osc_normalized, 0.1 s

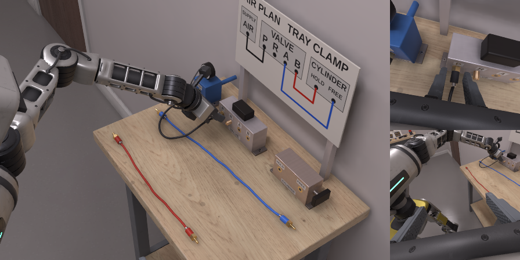R 312 -50 333, -31 84 -45, 93 37 5, 110. L 475 643 54, 54 39 -74, 59 -81 0, 31. Base. Camera 472 -478 1079, -4 72 -70, 100 5 0

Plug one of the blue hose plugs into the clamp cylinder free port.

[0.000, 0.000, 0.000, 0.000, 0.000, 0.000, -1.00, -0.005, -0.005, 0.019, 0.000, 0.000, 0.000, 0.45, 0.000, 0.000, 0.000]
